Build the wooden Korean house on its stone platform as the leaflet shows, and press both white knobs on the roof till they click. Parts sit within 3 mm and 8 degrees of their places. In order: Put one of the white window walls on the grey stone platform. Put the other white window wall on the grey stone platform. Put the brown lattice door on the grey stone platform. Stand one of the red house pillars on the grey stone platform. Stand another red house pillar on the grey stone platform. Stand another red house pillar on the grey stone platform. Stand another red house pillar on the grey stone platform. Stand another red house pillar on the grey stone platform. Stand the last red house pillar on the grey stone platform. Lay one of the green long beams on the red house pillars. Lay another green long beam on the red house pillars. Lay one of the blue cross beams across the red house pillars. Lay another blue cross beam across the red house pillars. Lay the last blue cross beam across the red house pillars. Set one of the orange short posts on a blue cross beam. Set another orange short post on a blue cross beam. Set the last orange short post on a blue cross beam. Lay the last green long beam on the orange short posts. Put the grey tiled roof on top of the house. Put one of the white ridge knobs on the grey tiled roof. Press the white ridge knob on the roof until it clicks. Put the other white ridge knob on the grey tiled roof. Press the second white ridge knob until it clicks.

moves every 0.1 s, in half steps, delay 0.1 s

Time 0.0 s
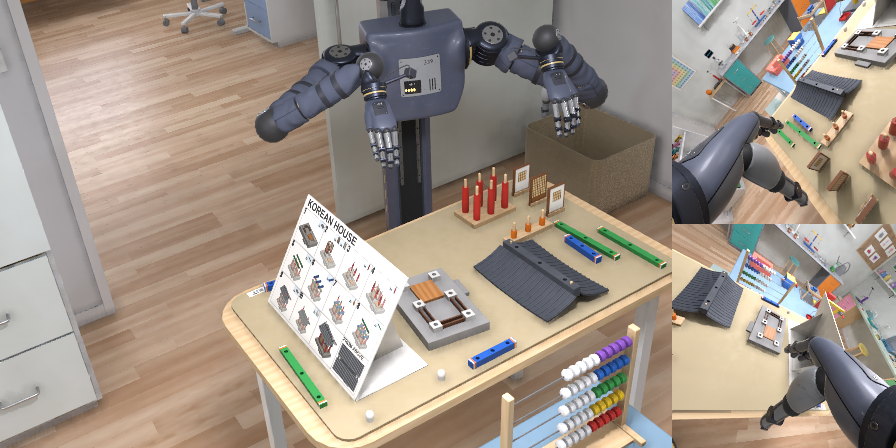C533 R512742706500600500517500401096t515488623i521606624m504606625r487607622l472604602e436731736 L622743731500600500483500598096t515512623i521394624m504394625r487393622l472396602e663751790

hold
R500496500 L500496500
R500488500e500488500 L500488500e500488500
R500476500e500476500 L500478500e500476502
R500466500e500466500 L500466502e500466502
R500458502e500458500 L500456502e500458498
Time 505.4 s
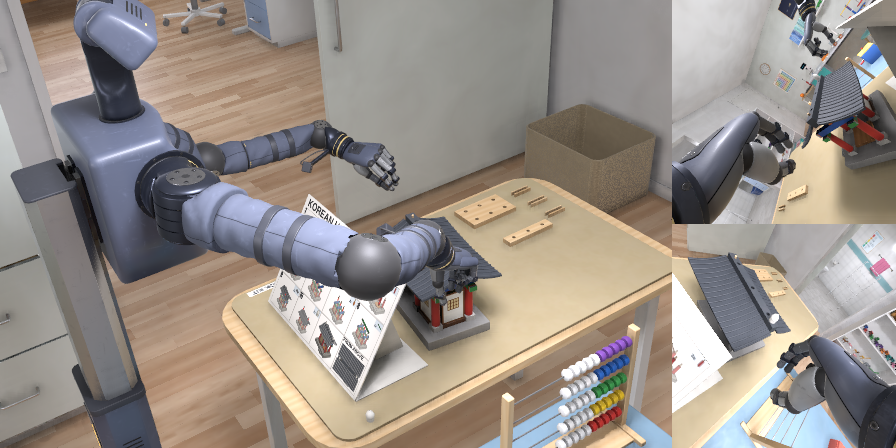C533 R533751566501600500560500580032t515523624i524570625m507571625r490540566l479539559e499668475 L510751680562577483450555567016t515469625i524438625m506438625r490459566l478461560e404719667

R456562451500506502500
R450564456500510500500
R448564460500514500500
R445564463500516500500e493532496
R444562465500514500500
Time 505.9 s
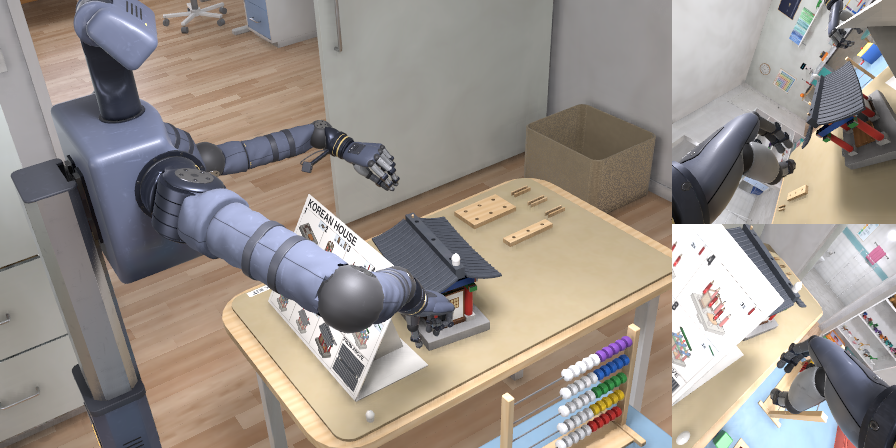C533 R519767554500600499567500574032t515523624i524570625m507571625r490540566l479539559e492675467 L510751680561577483450555567016t515469625i524438625m506438625r490459566l478461560e404719667

R443562469500514500500
R442562475502514500500
R439566478502516500500
R440566482500518500500
R440566484500518500500
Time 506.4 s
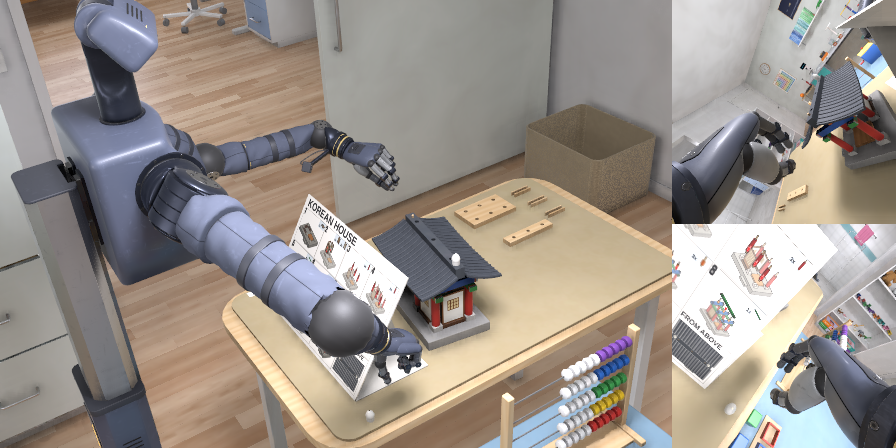C533 R503783547500600500576500564032t515523624i524570625m507571625r490540566l479539559e488684464 L510751680561577483450555567016t515469625i524438625m506438625r490459566l478461560e404720668

R440564484500516500500
R452552487500512500500e500550529
R471538491500508498500e502538527
R487522495500504498500
hold
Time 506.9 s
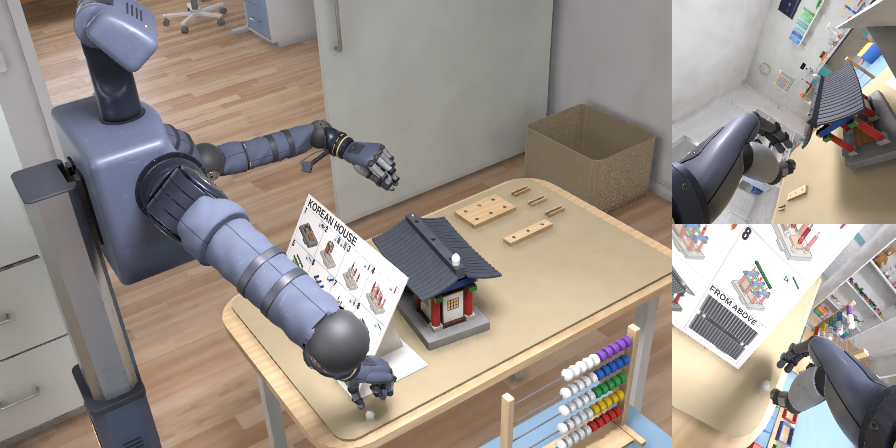C533 R490796544501600500583500555032t515523624i524570625m507571625r490540566l479539559e485695468 L510751680561577483450555567016t515469625i524438625m506438625r490459566l478461560e404720668

hold
hold
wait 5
R501514496
R499526496
R499534496
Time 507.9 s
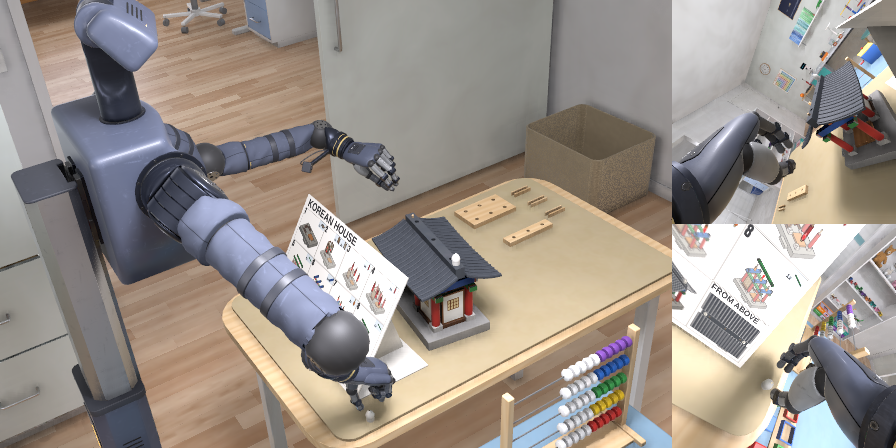C533 R490797544501600499583500555032t515523624i524570625m507571625r490540566l479539559e485696468 L510751680561577483450555567016t515469625i524438625m506438625r490459566l478461560e404720667

R499536496
R501534496
R501530496
R500524498
R500518498
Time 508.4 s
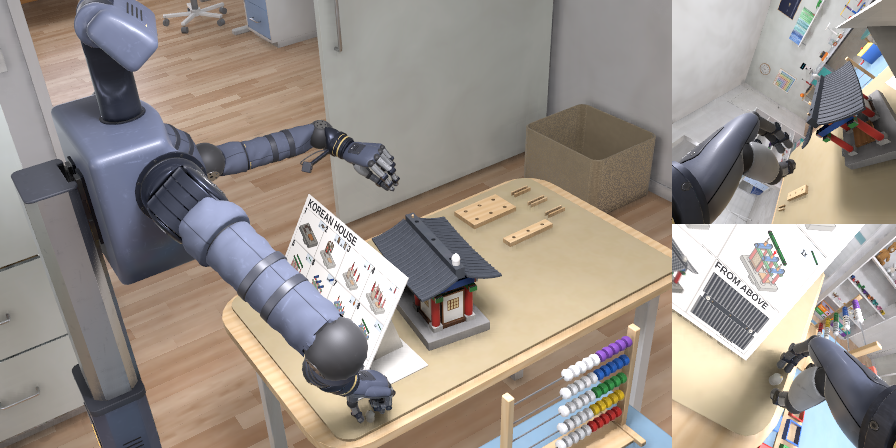C533 R490805543500600499583500555032t515523624i524570625m507571625r490540566l479539559e484701470 L510751680561577483450555567016t515469625i524438625m506438625r490459566l478461560e404720668

hold
R500506498
hold
hold
R502504498
hold
R502506498
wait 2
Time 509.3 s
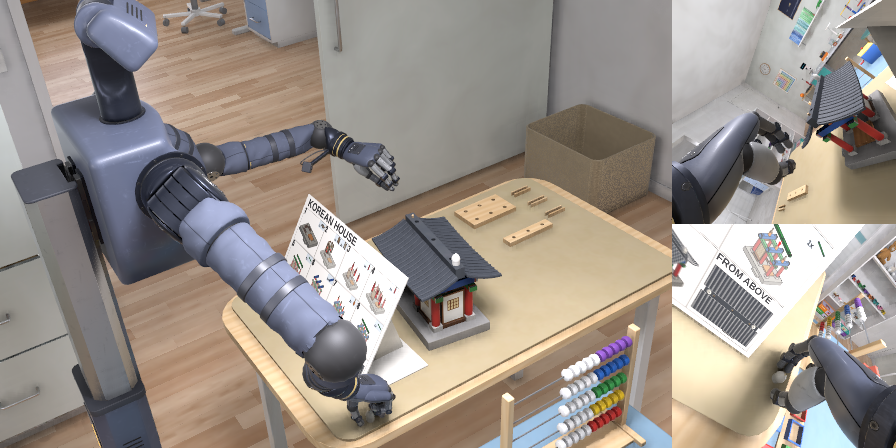C533 R490807543501600499583500555032t515523624i524570625m507571625r490540566l479539559e484703471 L510751680561577483450555567016t515469625i524438625m506438625r490459566l478461560e404720668

hold
R502504500
R502506502
hold
R502504498
Rt500505500i500496500m500495500
Rt500512500i500489500m500488500
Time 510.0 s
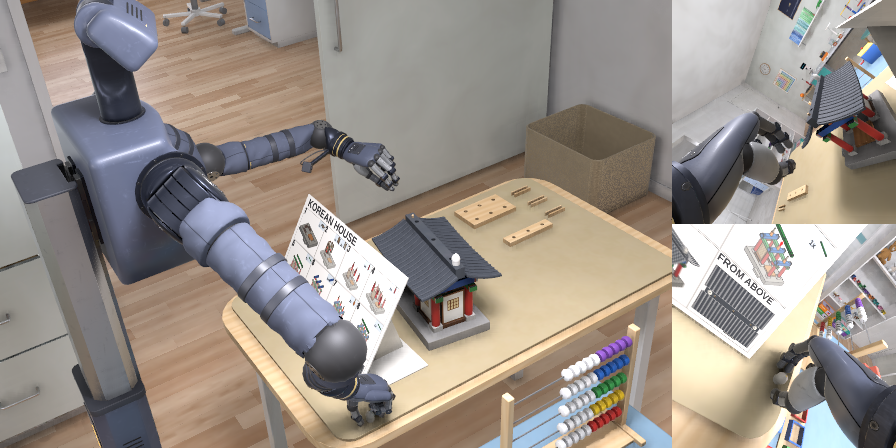C533 R490807544500600499583500555032t515523624i524570625m507571625r490540566l479539559e484703472 L510751680561577483450555567016t515469625i524438625m506438625r490459566l478461560e404720668

Rt501504499i500499500m500498499r500500499
Rt500502500i500498500m500497500r499500500
Rt500504500i500495500m500496500r499500500
Rt500503500i500495500m500496500r500500501
Rt500504500i500495500m500495500
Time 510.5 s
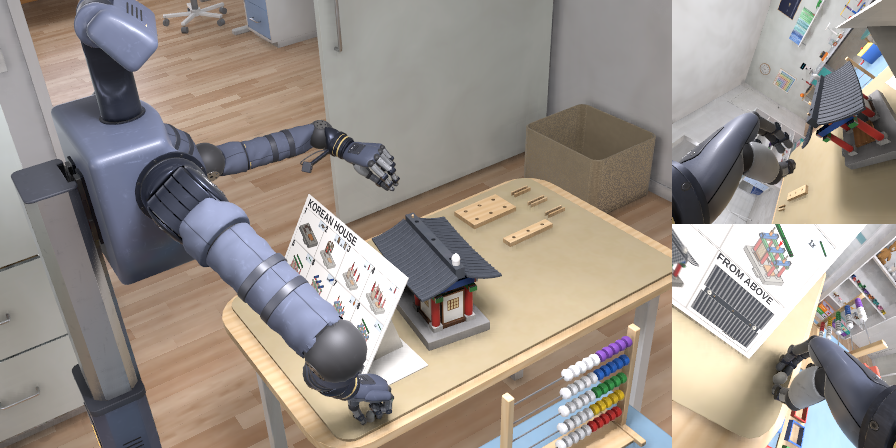C533 R490807544501600499583500555018t515530624i524564626m507563626r490540566l479539559e484703472 L510751680561577483450555567016t515469625i524438625m506438625r490459566l478461560e404720668

Rt500503499m500498499r501500500
Rt501507498i499497499m499496499r500500497l500501498
Rl501500497
Ri499496499r500500497
Rt500506499m500497499r500500497l501500498
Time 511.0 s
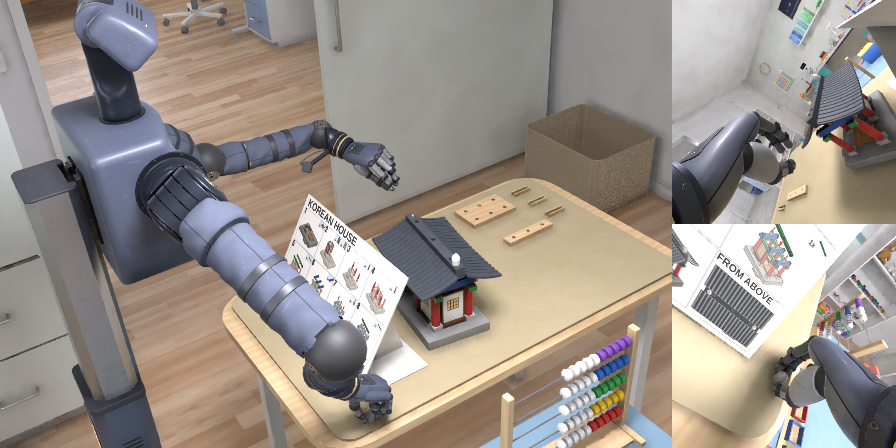C533 R490807544501600499583500555010t515534624i524560625m506559625r490540564l479539557e484703472 L510751680561577483450555567016t515469625i524438625m506438625r490459566l478461560e404720668

Rr500500497l500500498
Rr500500497l500500498
hold
Rr500501498l500501498
R502498498
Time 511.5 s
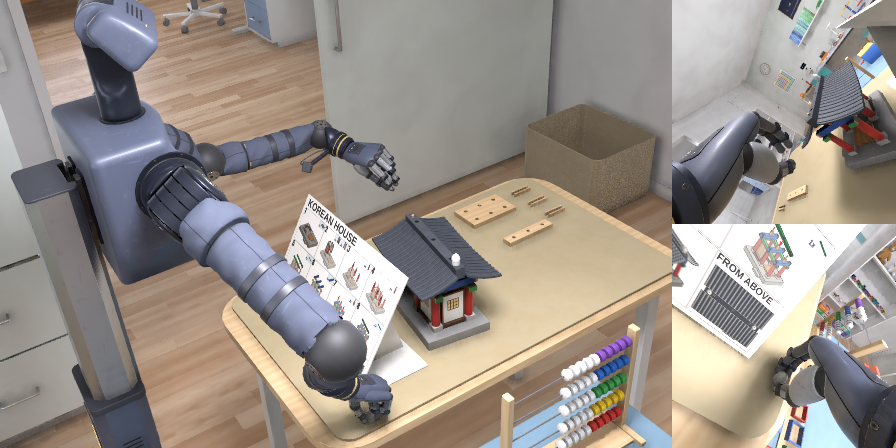C533 R490807544501600499583500555010t515534624i524560626m506559625r490540560l479539554e484703472 L510751680561577483450555567016t515469625i524438625m506438625r490459566l478461560e404720668

R502492498
R502486498r500501498l500501499e510496508
R500482498e510494508
R503482497
R503484497
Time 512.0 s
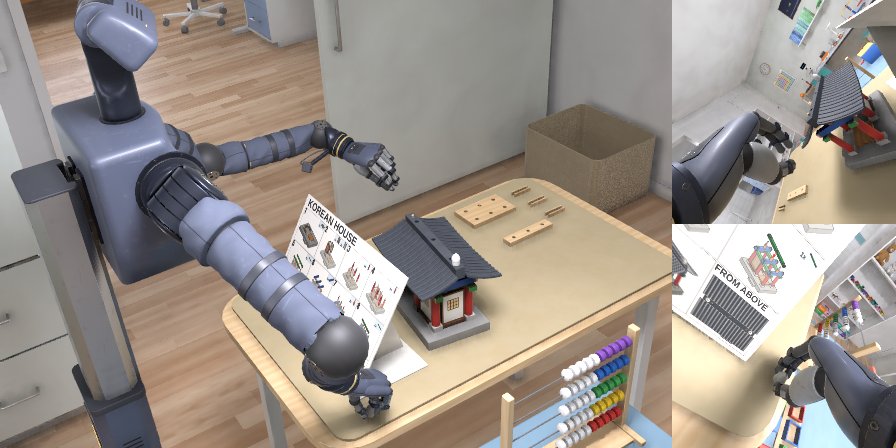C533 R490803543501600500583500555010t515534624i524560626m506559625r490542558l479541552e485700470 L510751680561577483450555567016t515469625i524438625m506438625r490459566l478461560e404720668

R504488499
R502494498
R502500498
hold
hold
hold
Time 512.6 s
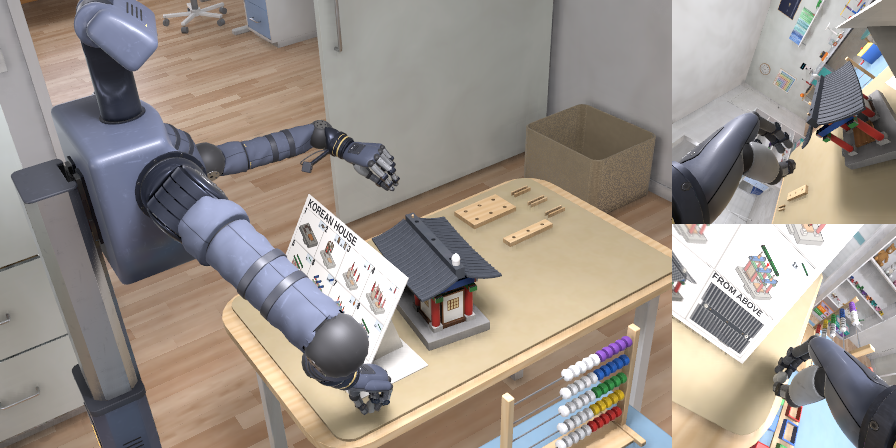C533 R490800543501600499583500555010t515534624i524560626m506559625r490542558l479541552e485698469 L510751680561577483450555567016t515469625i524438625m506438625r490459566l478461560e404719667

R514488503502498500500
R527472506502494500500
R539456511500490500500
R548446515500488500500
R551444518500486500500
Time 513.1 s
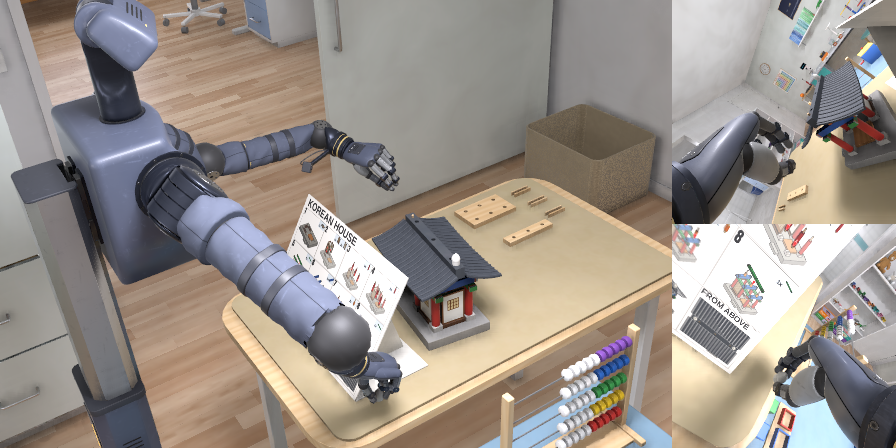C533 R496792546501600500580500560010t515534624i524560626m506559625r490542558l479541552e486693467 L510751680562577483450555567016t515469625i524438625m506438625r490459566l478461560e404719667

R551446518500486500500t499506498i499496498r499501500
R549446519502486500500e524466512
R551444520502486500500
R553444520500488500500
R552446522500488502500
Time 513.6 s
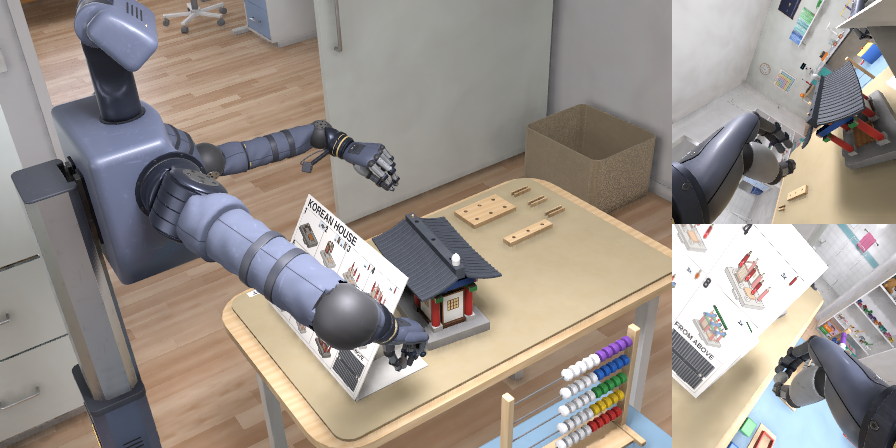C533 R509776551501600500572500570010t514534624i523559625m506559625r490542558l478541552e489682465 L510751680561577483450555567016t515469625i524438625m506438625r490459566l478461560e404720667

R552446522500488502500
R552446524500488500500
R549446527500488500500
R548444531500488500500
R548446533500488500500
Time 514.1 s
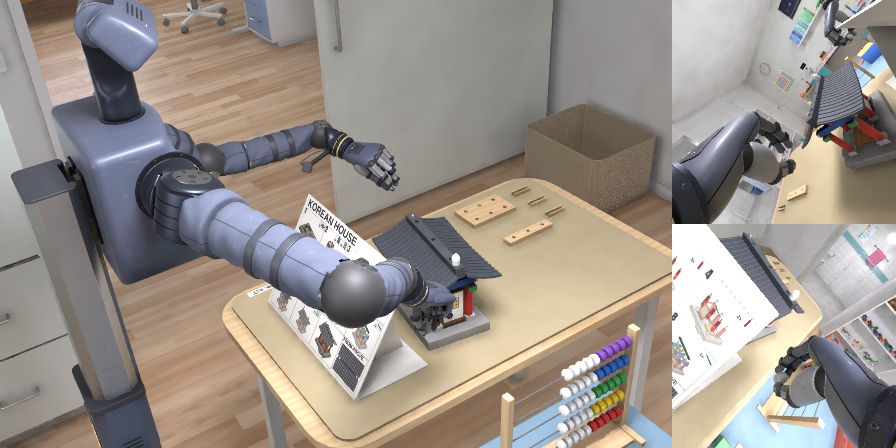C533 R523760559500600500564500577010t514534624i523559625m506559625r490542558l478541552e493674467 L510751680562577483450555567016t515469625i524438625m506438625r490459566l478461560e404720668

R547448537500490502500e537470547
R545452539500492502500e538470552
R541454546500494500500
R534456551500494500500
R530456556500494500500
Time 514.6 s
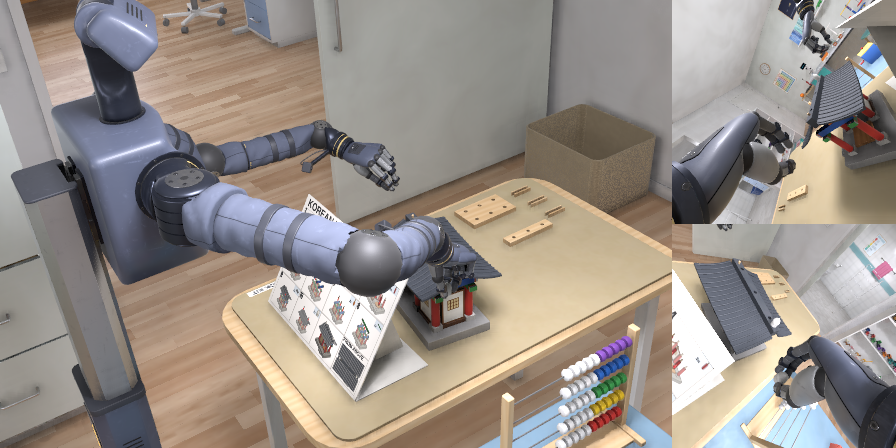C533 R534746570500600500558500582010t514534624i523559625m506559625r490542558l478541552e499667475 L510751680561577483450555567016t515469625i524438625m506438625r490459566l478461560e404720667

R525460561
R518466566500496500500
R505478571500494500500t502507498
R494490574500494500500e533488589
R491496578500496500500
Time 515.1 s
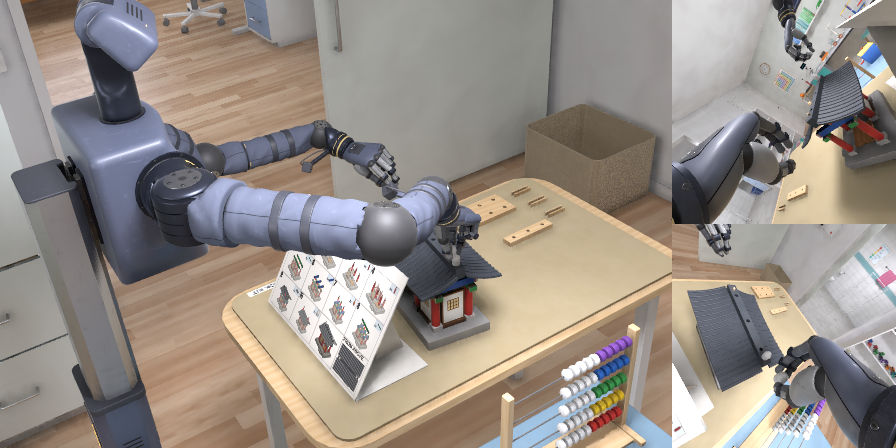C533 R537737589501600500554500584010t514534624i523559625m506559625r490542558l478541552e506664489 L510751680561577483450555567016t515469625i524438625m506438625r490459566l478461560e404720668

R491496576500496500500
R489498577
R490496580500498500500
R488498579500496500500e513496605
R487502577e505496604
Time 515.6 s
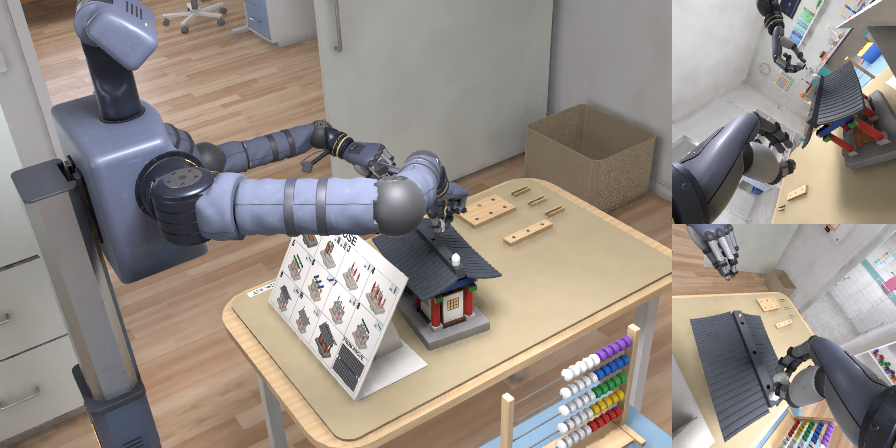C533 R534735610500600499551500586010t515534624i523560625m506559625r490542558l478541552e511664507 L510751680562577483450555567016t515469625i524438625m506438625r490459566l478461560e404719667

R485504577502496500500e501502603
R483506576502496500500e495504603
R477514573500496500500
R474520570500496498500
R472526568500496498500t500506498
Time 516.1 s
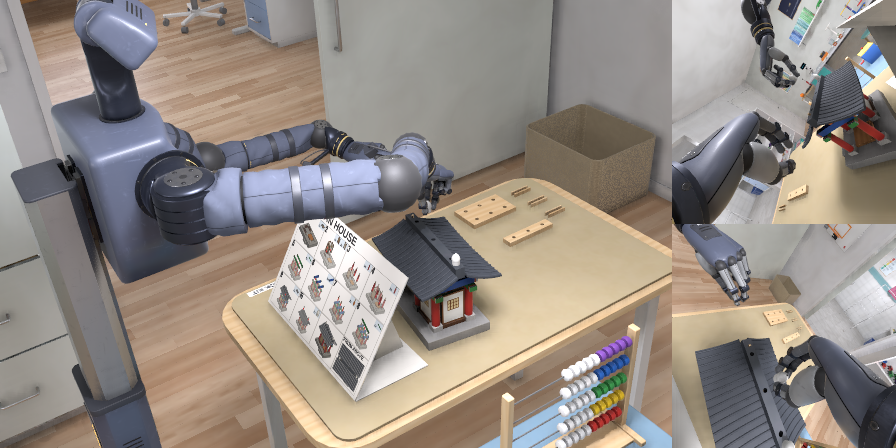C533 R528738633500600500548500588010t515534624i523560625m506559625r490542558l478541552e510666531 L510751680562577483450555567016t515469625i524438625m506438625r490459566l478461560e404719667

R475528566500496500500
R477538565500496500500
R481546559e464528596
R486542542e467522581
R493530521
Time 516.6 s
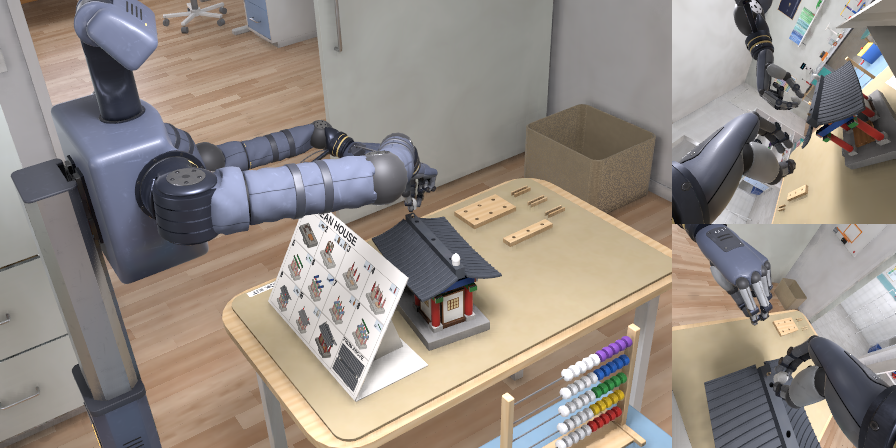C533 R522747649500600499545501589010t514534624i523560625m506559625r490542558l478541552e506672546 L510751680561577483450555567016t515469625i524438625m506438625r490459566l478461560e404719667

R497516505
hold
R501502496
hold
hold
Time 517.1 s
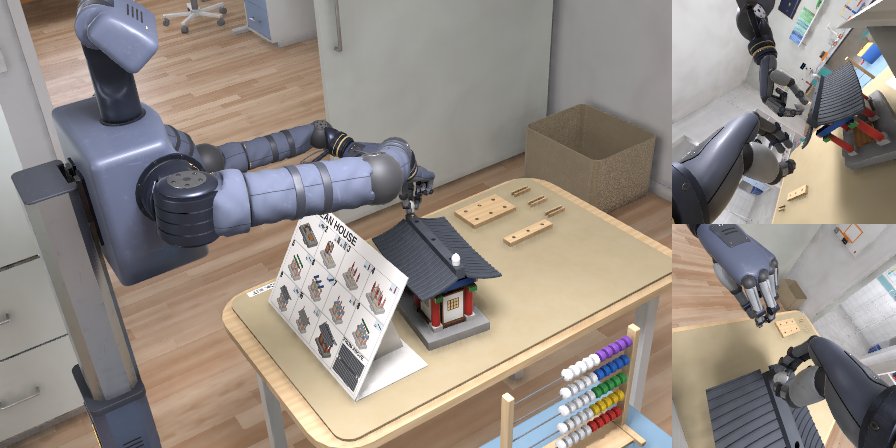C533 R521749651500600499545500589010t514534624i523560625m506559625r490542558l478541552e505675550 L510751680561577483450555567016t515469625i524438625m506438625r490459566l478461560e404720668

hold
hold
R499500496
hold
hold
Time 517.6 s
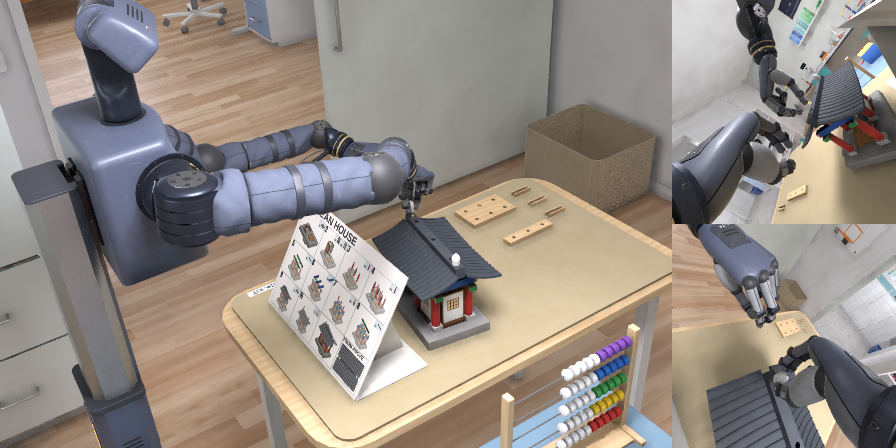C533 R521749651500600499545500589010t514534624i523560625m506559625r490542558l478541552e505675550 L510751680561577483450555567016t515469625i524438625m506438625r490459566l478461560e404720668

hold
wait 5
R501504496502498500500
R503506497502498498500
R503508497
R503510497501500496500
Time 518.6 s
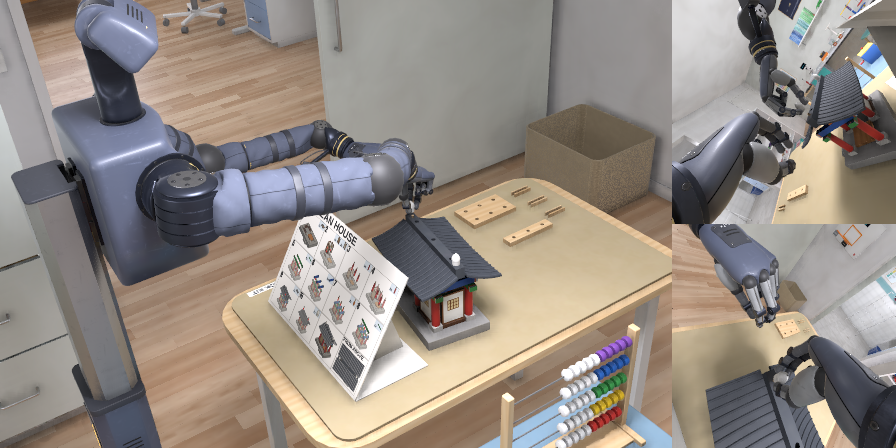C533 R521750651501600500545499590010t514534624i523560625m506559625r490542558l478541552e505675549 L510751680561577483450555567016t515469625i524438625m506438625r490459566l478461560e404720668

R503512497
R502510498503500497500
R502508498
R502506498
Rm500496498
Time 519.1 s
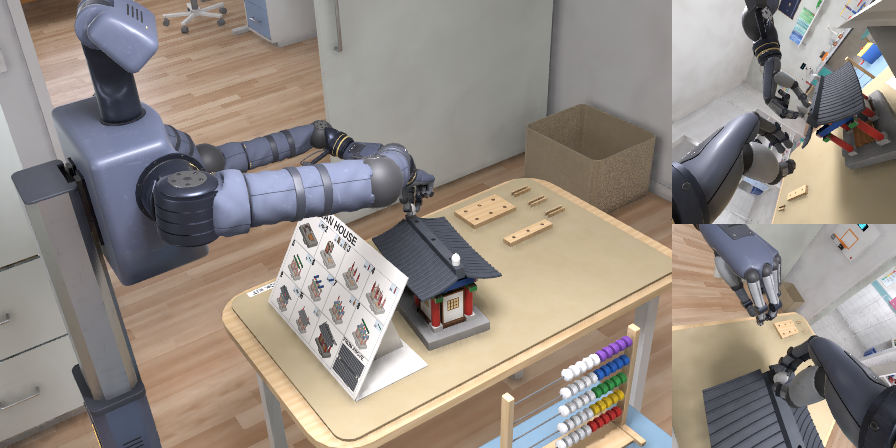C533 R522752651504600502545497589010t514534624i523560625m506559625r490542558l478541552e505676549 L510751680561577483450555567016t515469625i524438625m506438625r490459566l478461560e404720668

hold
hold
hold
Rt500504499i500498500m500498499
Rr500500501l500500501
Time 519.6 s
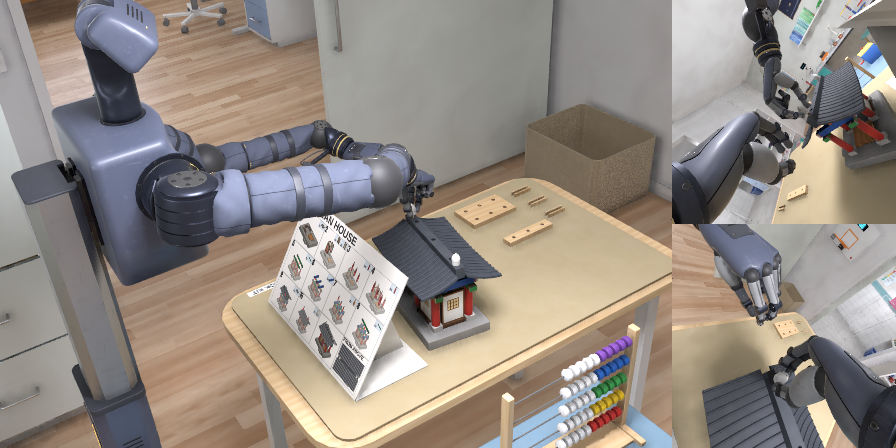C533 R522752652504600502545497589010t514534624i523559625m506558625r490542558l478541552e504676549 L510751680561577483450555567016t515469625i524438625m506438625r490459566l478461560e404720668

hold
hold
R503504497
R505506497
hold
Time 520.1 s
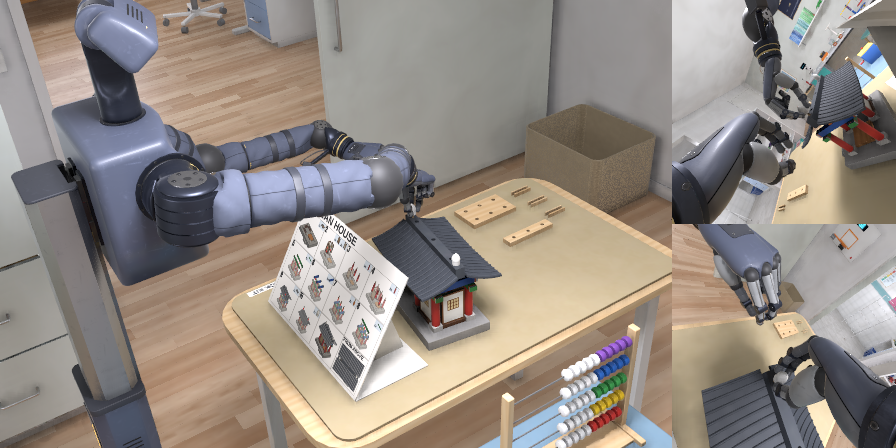C533 R522752651504600502545497589010t514533624i524560625m506559625r490542559l478541553e504676549 L510751680561577483450555567016t515469625i524438625m506438625r490459566l478461560e404720668

hold
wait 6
R502502498
R502504498
R500506498
hold
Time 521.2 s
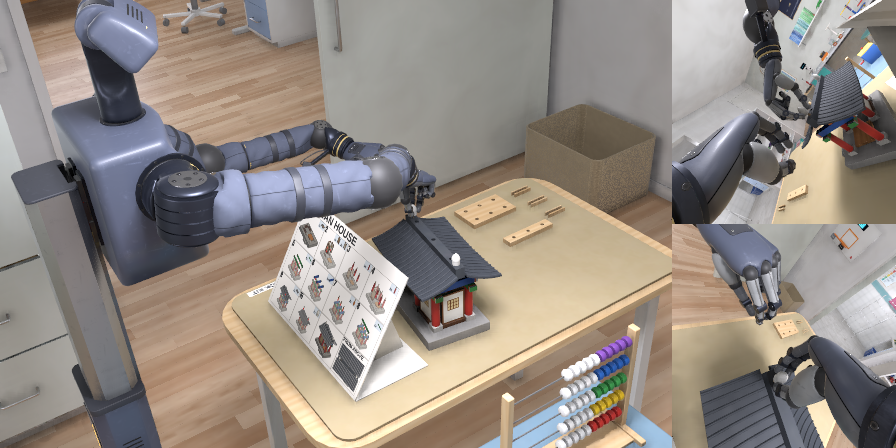C533 R523752652503600502545497589010t514533624i524560625m506559625r490542559l478541553e504677550 L510751680561577483450555567016t515469625i524438625m506438625r490459566l478461560e404720668

R501506496
R501506496
R501506496
R501506496
R501506496
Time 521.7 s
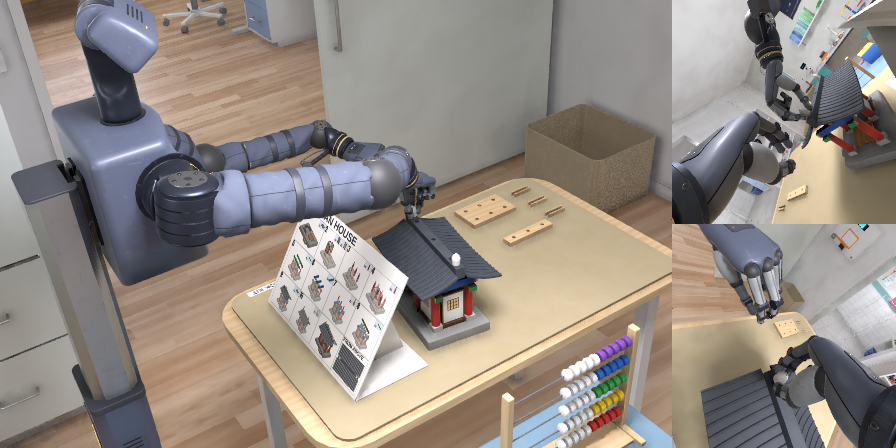C533 R523753652504600502545497589010t514533624i524560625m506559625r490542559l478541553e504677550 L510751680561577483450555567016t515469625i524438625m506438625r490459566l478461560e404720668

R501506496
Rt501504499i499497499r500499501l501499501
hold
hold
hold
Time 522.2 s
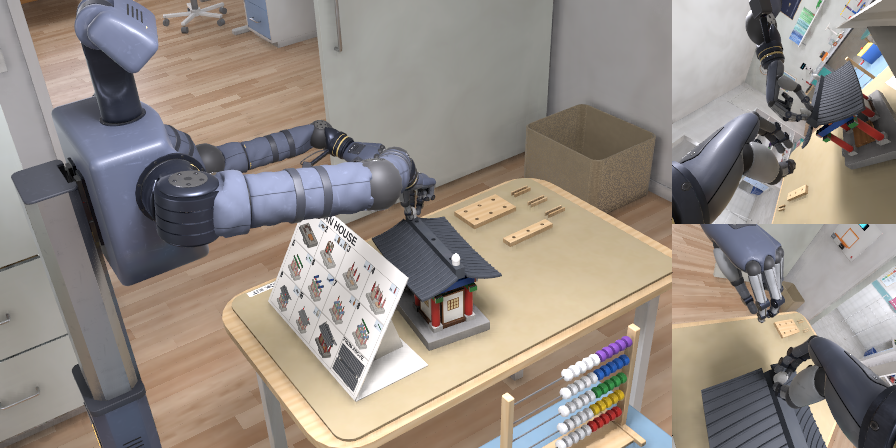C533 R523754652504600502545497589010t515533624i523559625m506558625r490541560l479540554e504678550 L510751680561577483450555567016t515469625i524438625m506438625r490459566l478461560e404720668

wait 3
Rt501505499
Rt501509498i499495499m500496499
Rt501515495i499492497m500494497r500501499l500501499
R503504497t501508498i499496499m500496499
Rt500500499i500500499m500500499r500499500l500499500
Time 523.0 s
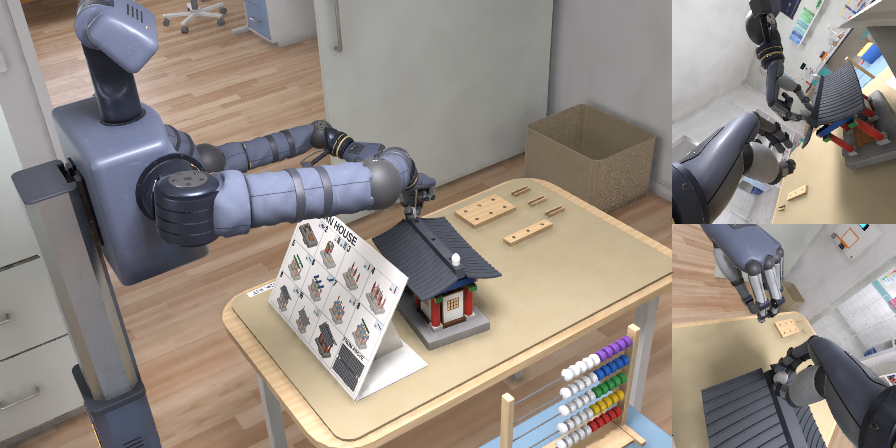C533 R523754652504600502545497589009t515534624i524559625m506558625r490542559l479541554e504678550 L510751680561577483450555567016t515469625i524438625m506438625r490459566l478461560e404720668

Rt500497500i500502500m500502500r500499501l500499501
Rt500496500i500503500m500503500
Rt500496500i500504500m500504500
Ri500505500m500505500
Rr500500502l501500502
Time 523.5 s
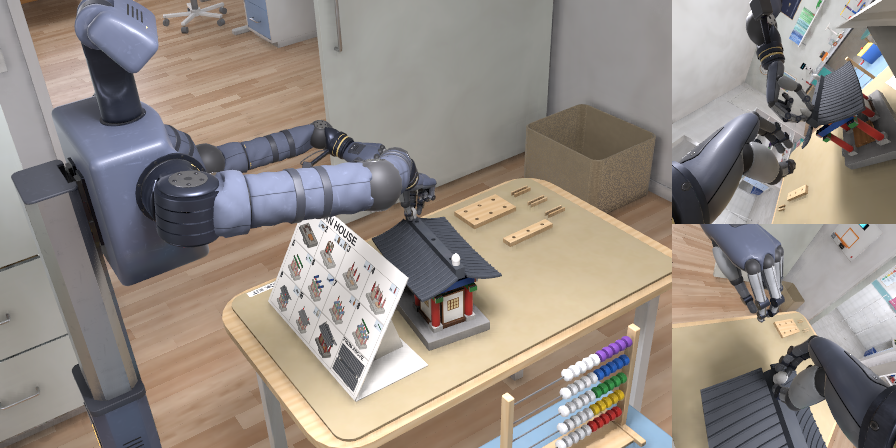C533 R523754652504600502545497589018t515530624i524563625m506562625r490541560l478540554e504678550 L510751680561577483450555567016t515469625i524438625m506438625r490459566l478461560e404720668

Ri500502500r500499503l501499504
R500498498m500502500r500498503
R499490496r500499503l500500502
R499484496l500500502
R499480496
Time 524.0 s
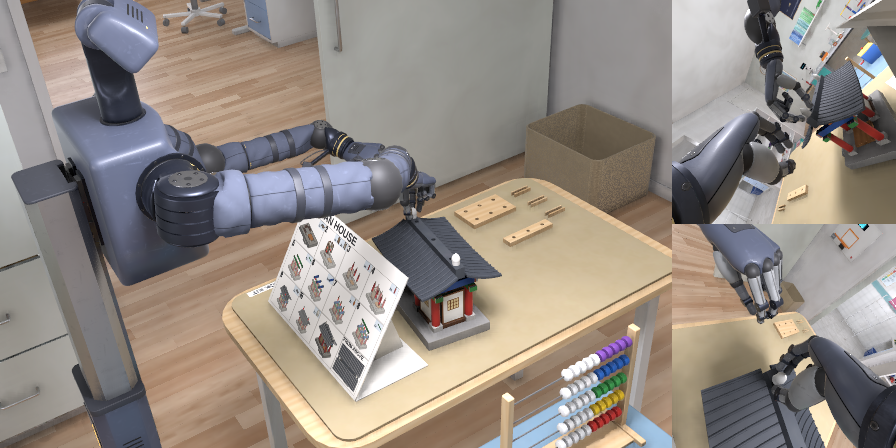C533 R523753651504600502545497589022t515529624i524566625m506566625r490539564l479539558e504677550 L510751680561577483450555567016t515469625i524438625m506438625r490459566l478461560e404720668

R497480495r500501502
R499484496t500499500
R501490496
hold
hold
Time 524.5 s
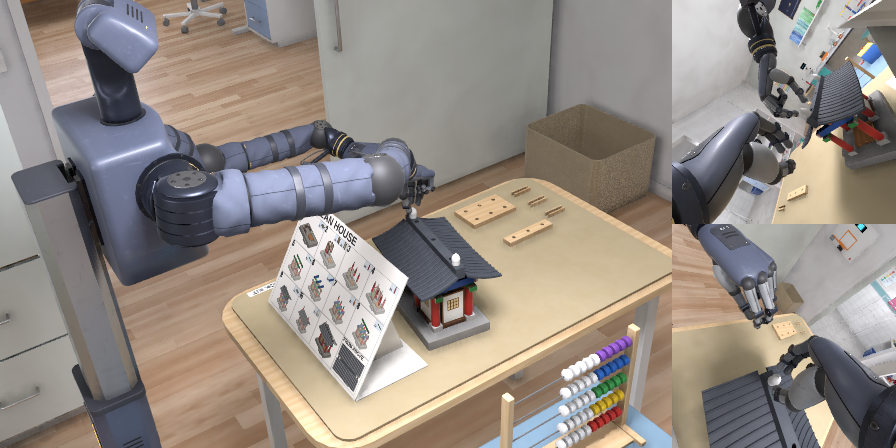C533 R522748651504600502545497589023t515528624i524566625m506566625r490540566l479539560e505675548 L510751680561577483450555567016t515469625i524438625m506438625r490459566l478461560e404720668

hold
Rt500503500i500496500m500496500
hold
Ri500496500
Rt500503501i500495500m500496501
Rm500496501
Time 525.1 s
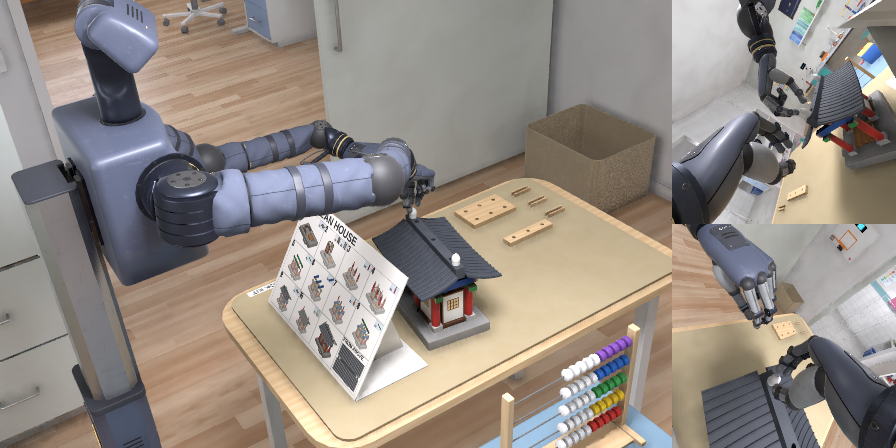C533 R522748651504600502545497589016t515531624i524562625m506562625r490540566l479539560e505675548 L510751680561577483450555567016t515469625i524438625m506438625r490459566l478461560e404720668

Rt500503500i500495500m500496500
Rt500505500m500496500
Rt500505499m500498499
Rt501514496i499494498m499493497r500500498l500501498
Rt500503499i500498499m500498499r500499500l501500500
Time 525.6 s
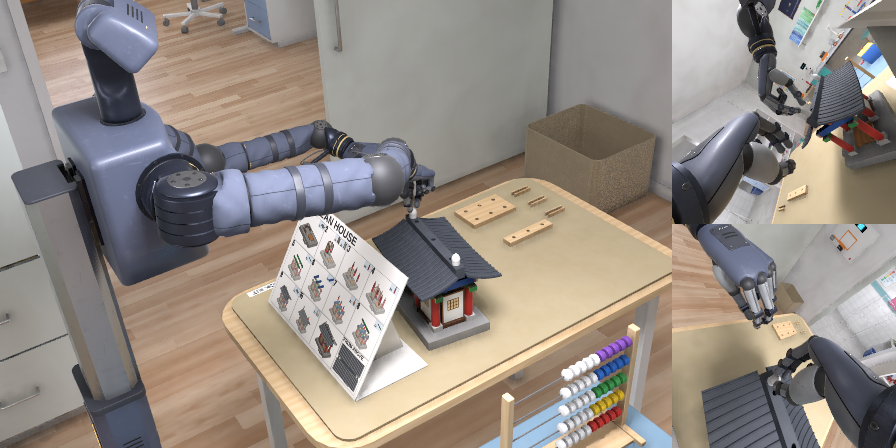C533 R522748651504600502545497589002t515538624i524555625m506556624r490540566l479539559e505675548 L510751680561577483450555567016t515469625i524438625m506438625r490459566l478461560e404720668

Rt501510497i499495498m500495498r500500498l500500498
Rt500496501i500501500m500502501r500500501l500500501
Rt501505498i499497499m500498499r500501499l500500499
Rt500495502i501503501m500503502r500500501l500500501
Rr500500501
hold
R501504496i500501501
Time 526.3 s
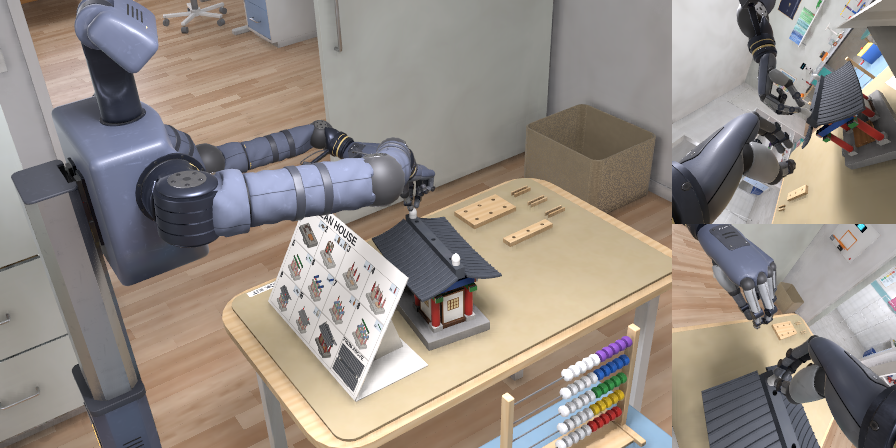C533 R522748651504600502545497589002t515539624i524555625m506555625r490540566l479539559e505675548 L510751680561577483450555567016t515469625i524438625m506438625r490459566l478461560e404720668

R501506496
R501508496
R501508496
hold
R501506496
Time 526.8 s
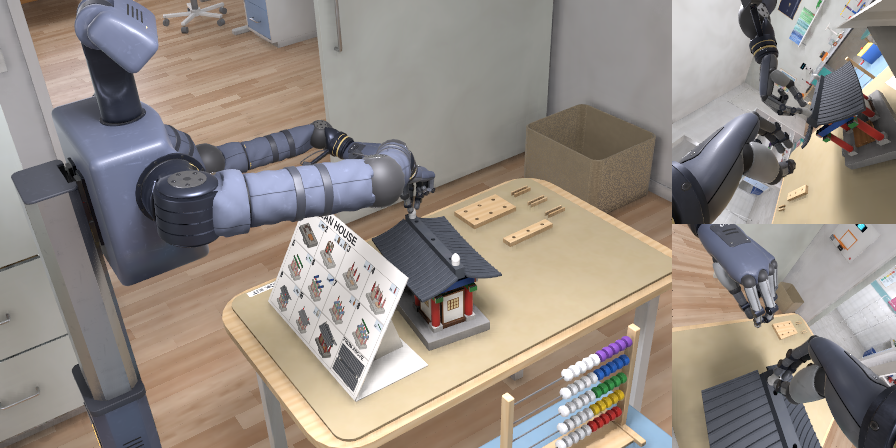C533 R522749651504600502545497589003t515538624i524556626m506556625r490540566l478539559e505675548 L510751680561577483450555567016t515469625i524438625m506438625r490459566l478461560e404720668

R501506496
R501508496e484496533
hold
R501508496
hold
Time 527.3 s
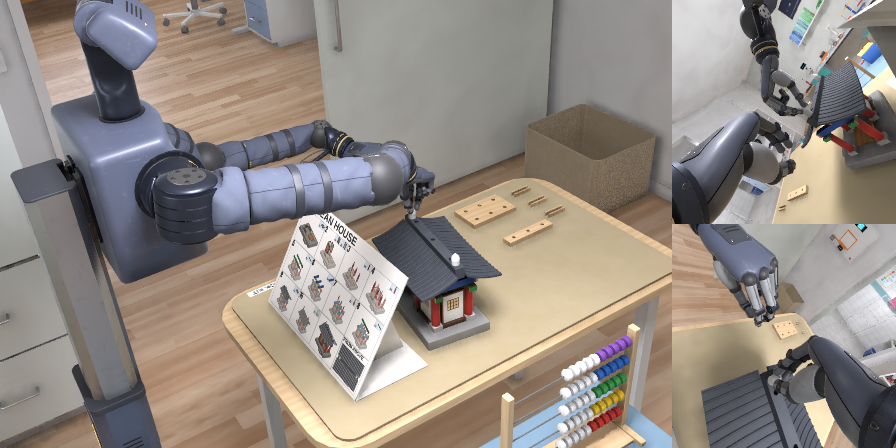C533 R522750651504600502545497589003t515538624i524556626m506556625r490540566l478539559e505675549 L510751680562577483450555567016t515469625i524438625m506438625r490459566l478461560e404719667

Ri500501499
hold
Rm500501500
hold
hold
